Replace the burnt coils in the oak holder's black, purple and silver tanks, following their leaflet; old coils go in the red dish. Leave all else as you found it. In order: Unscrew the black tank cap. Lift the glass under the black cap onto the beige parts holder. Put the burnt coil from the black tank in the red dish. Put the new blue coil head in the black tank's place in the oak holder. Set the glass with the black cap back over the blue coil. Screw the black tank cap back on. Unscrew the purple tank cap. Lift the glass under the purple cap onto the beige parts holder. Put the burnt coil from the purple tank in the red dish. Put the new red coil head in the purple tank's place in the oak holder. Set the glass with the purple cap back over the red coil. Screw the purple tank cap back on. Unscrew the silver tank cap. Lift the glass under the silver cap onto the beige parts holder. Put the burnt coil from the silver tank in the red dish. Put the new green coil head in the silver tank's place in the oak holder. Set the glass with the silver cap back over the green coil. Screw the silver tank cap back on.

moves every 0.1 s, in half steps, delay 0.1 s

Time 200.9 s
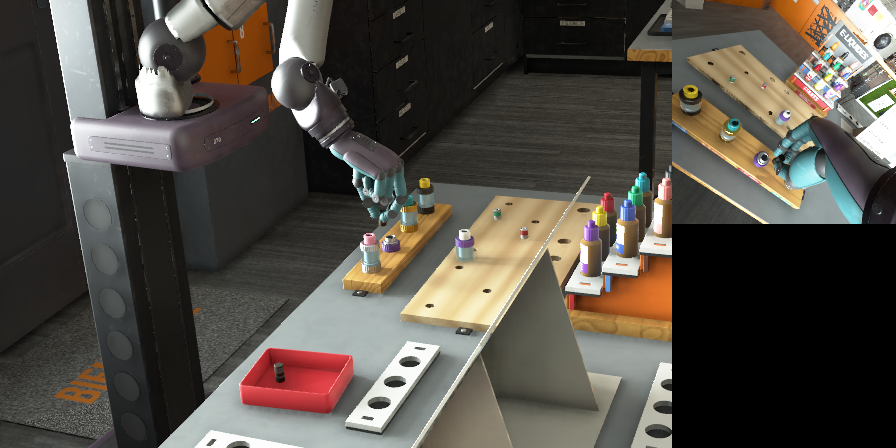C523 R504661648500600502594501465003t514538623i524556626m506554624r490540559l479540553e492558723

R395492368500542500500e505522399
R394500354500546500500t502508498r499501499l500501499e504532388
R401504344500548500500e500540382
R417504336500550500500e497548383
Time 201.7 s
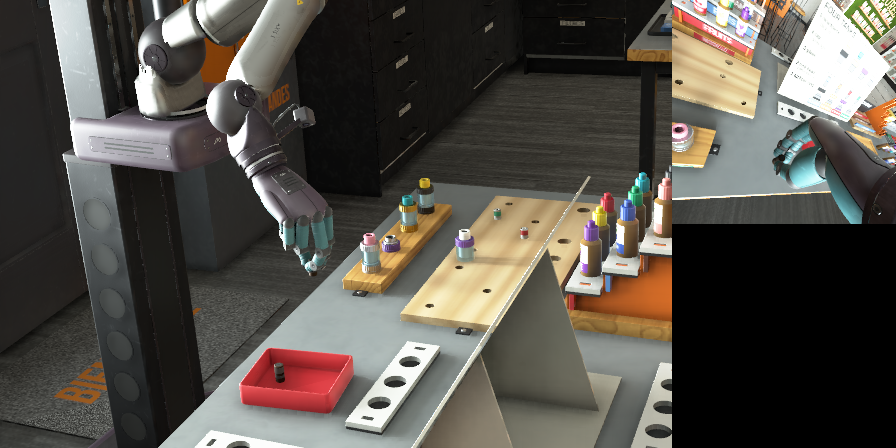C523 R478660600501600502566501424003t515537624i524556626m506554624r490543556l478542551e491568691

R482510334497546501500t501504499m501500500
R485508347497542501500t501502499i499496498r500499501l501500501e480574417
R489508364497538501500t501501499i499497498m500501500r500499502l501499502e480572427
R492512391498530499500t501501500i499497499r500499503l501499503e480566441
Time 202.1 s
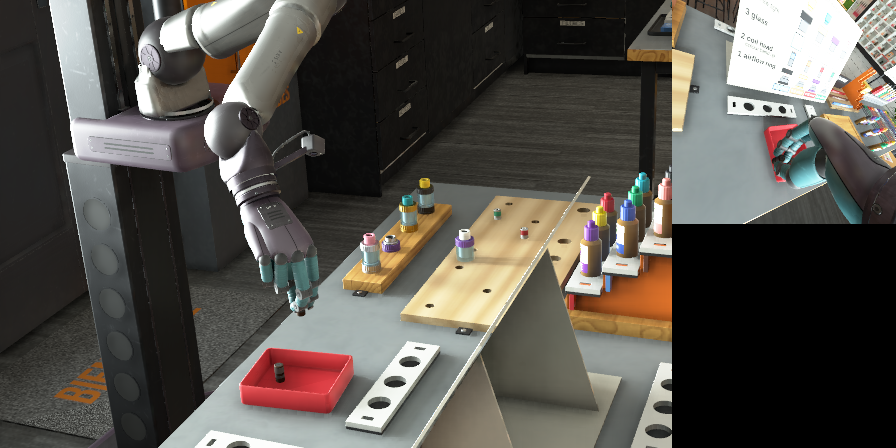C523 R475662574501600502545502411004t515536624i524556625m506555625r490543556l478542551e487578676

R496522421498522499500t501506499i499496499m500499500r500499503
R497524453496514498500t502512497i498493498m500496499r500500501
R500516476t502515495i498491497m500495498r500500499l500500499
Rt501508497i498494497m500497498r500501498l500501498
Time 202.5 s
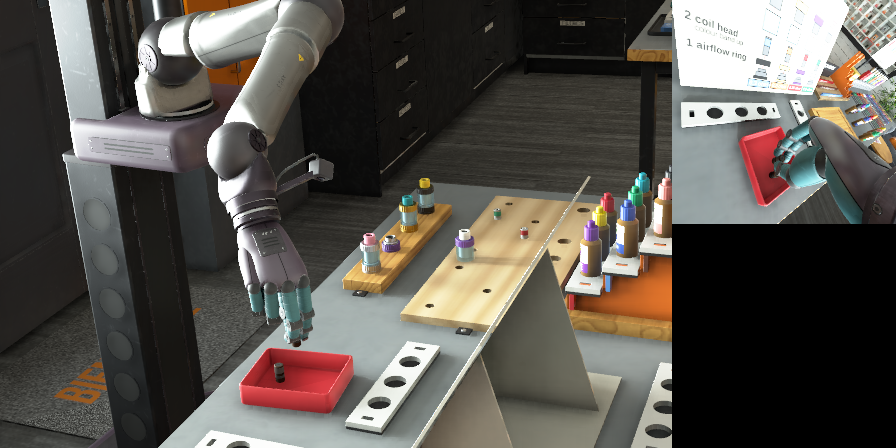C523 R474665562501600502534501406003t515537624i524556626m506555625r490542559l479541554e484588667

Rt501503499i499496498m500499499r500501498
Rt501501500i499497499m500500499
Rt501504499i499496499r500499501l501499501
Rt501507498i499495499m500498500r500499500l501499500
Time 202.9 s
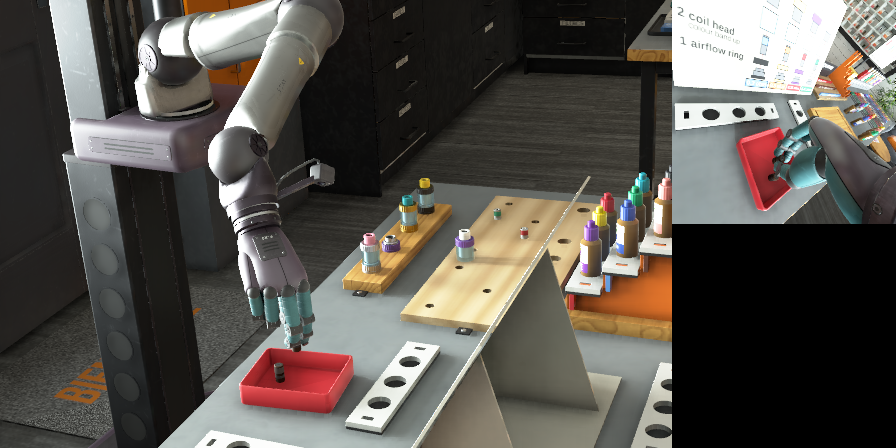C523 R474666561501600501533500406005t515536624i524556625m506555624r490543557l478542552e484589667

Ri499495498r500500499
Rt501506498l500501499
Ri499495498
Rt501504499r500500501l500500501
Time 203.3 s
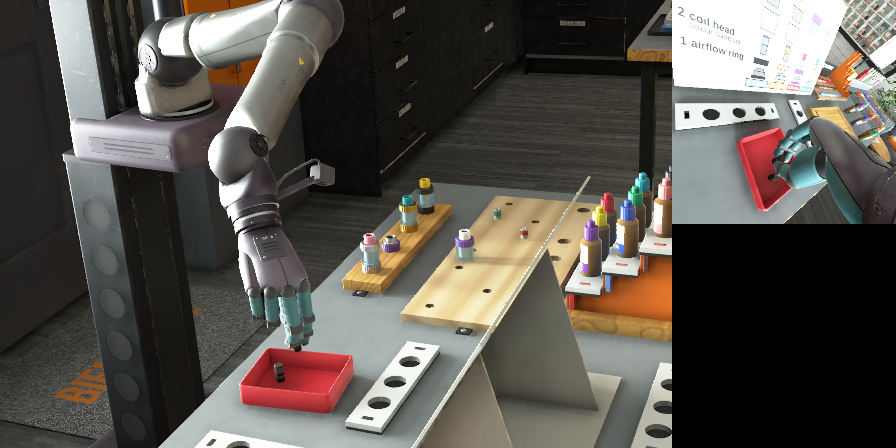C523 R474666561501600501533500406004t515537624i524555625m506555625r490542557l478541552e484589667

Rt501503500i499496499m500499500
R498498504r500499502l501499502
Rr500499502
Rl500499502
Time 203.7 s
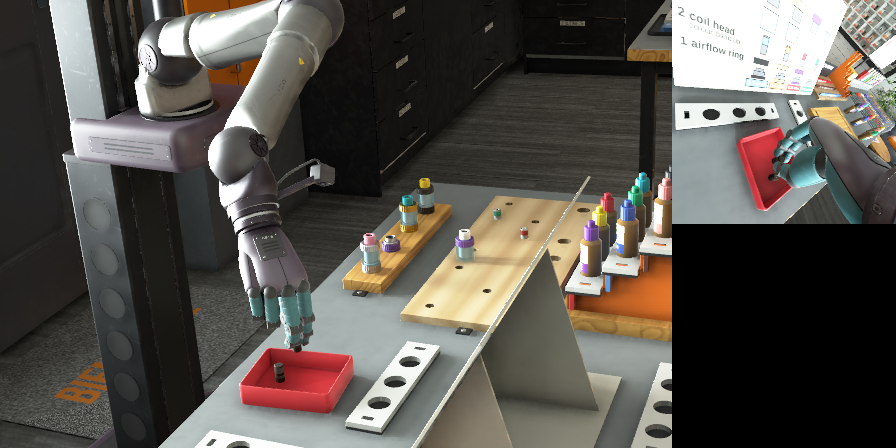C523 R474666561501600501533500406004t515536625i524555625m506555625r490542558l479541553e484589667

Rt501503499i499497499r500500502
Rt501502499m500500499
Ri499498499r500500502l501500501
Rt501502499r500499502l501500502
R499500502m500500501
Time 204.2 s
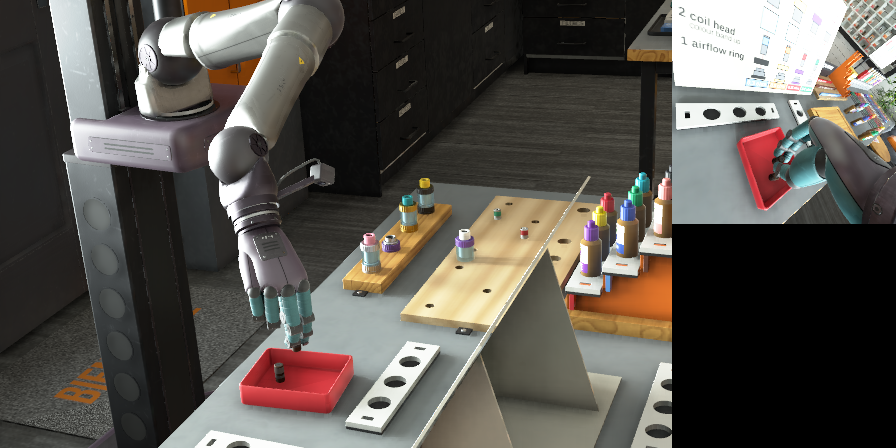C523 R474666561501600501533500406005t515535624i524555625m506555625r490541561l479540555e484589667

R499516502t501504499i500497499m500499500
R499534502t501507498i500496499m500498499r500500499l500500499
R499548502r500501498l500500498
R499552502r500501497
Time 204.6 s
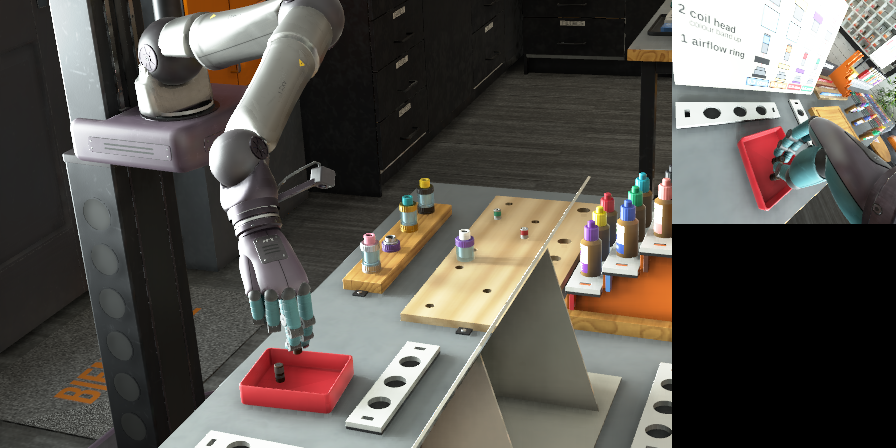C523 R474668561501600501533500406005t515536624i524555625m506555625r490541562l479540556e484590666

R499544502t500504499l500501498
R499534502i499497499m500499500l500501499
R499522502t500503499r499500500
Rl500500501
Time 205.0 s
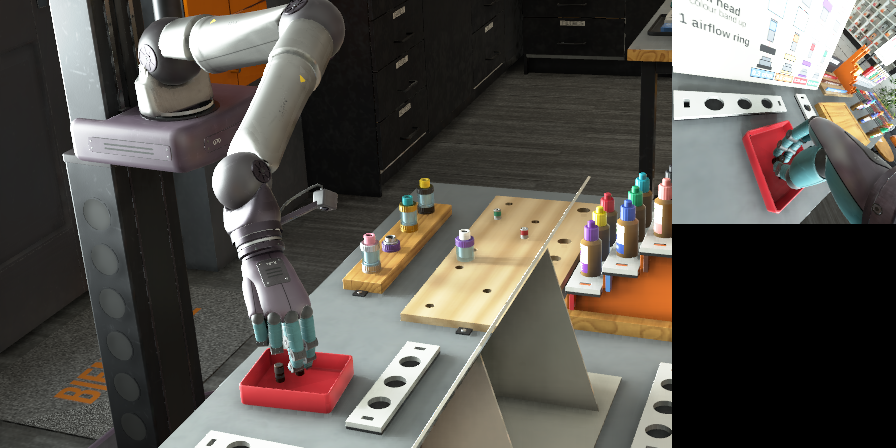C523 R474675561501600501533500406004t515536624i524555625m506555625r490541559l479541554e484593665

Rr500500501
hold
Rr500500501
Rt501504499
Rt500502500i499499500
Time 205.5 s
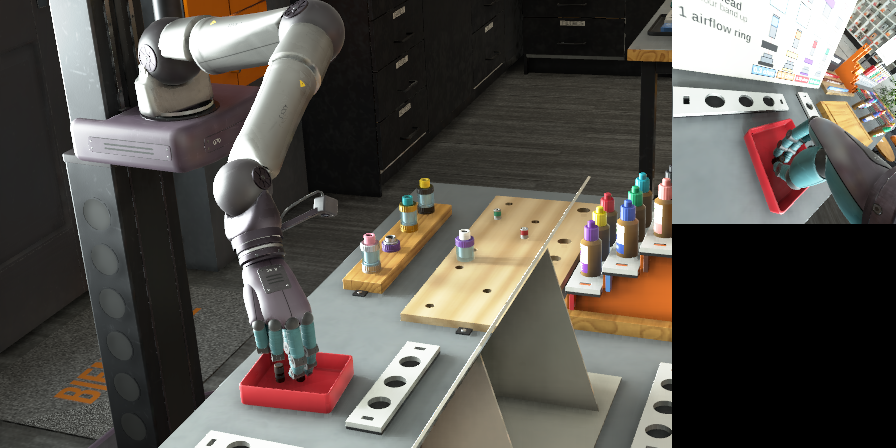C523 R474677561501600501533500406005t515536624i524555626m506555625r490541560l478541555e484594665

R499496502t499500500i500499500m500499500
Rt500498500i500502500m500502500
Rt500496500i500504500m500505500
R501484503t500491500i501512500m500512500r500500501l500499501
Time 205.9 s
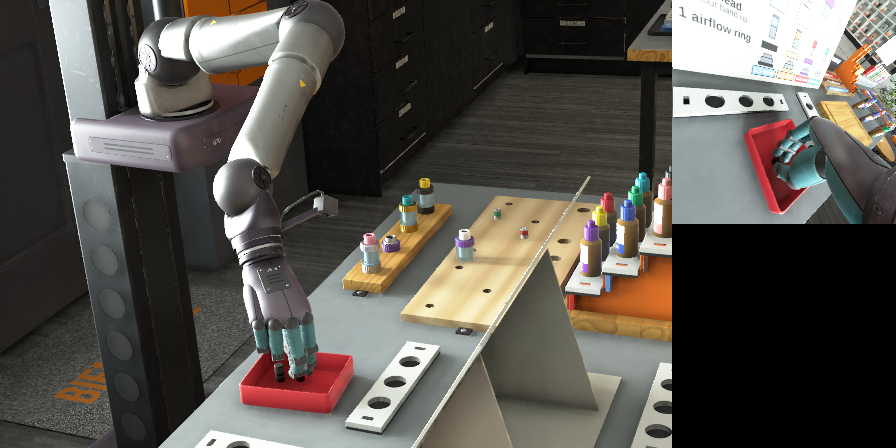C523 R474677561501600501533500406006t514534624i524556626m506556625r490541561l478541555e484594665

R503462503t500493500i500510500m500510500r500500502l500500502
R525446518500494500500t500497500i499506500m500505500l500500502
R564444539500486500500r500500502
R605456564502478501500r500500502l500500502
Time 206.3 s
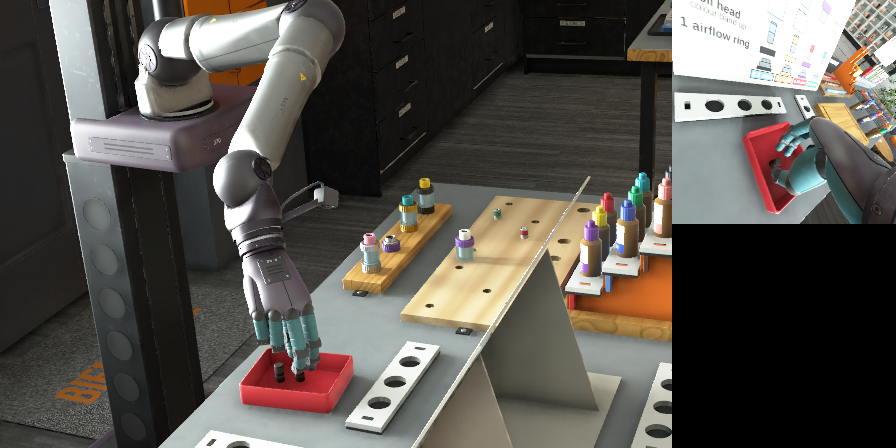C523 R475673561501600501533500406025t514527624i524567626m506567625r490541562l478540557e484592666

R634470584500472500500r500500502
R647482594500468500500l501500501e552480585
R650490602500466500500r500499501l501499501
R645492606500466500500r500499501
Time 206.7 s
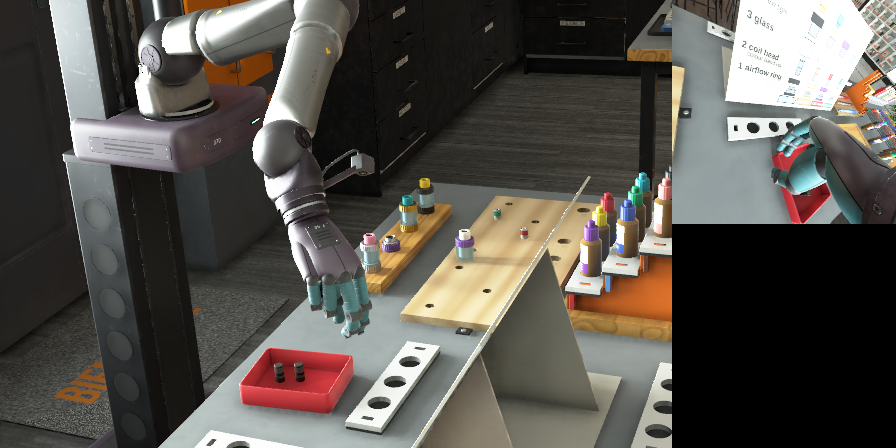C523 R493667572501600501546500411024t515527624i523567626m506566625r490541565l478540558e491586677

R640492613500466500500
R632492622500464500500
R625494632500464500500e529480596
R616494642502464501500e525478601
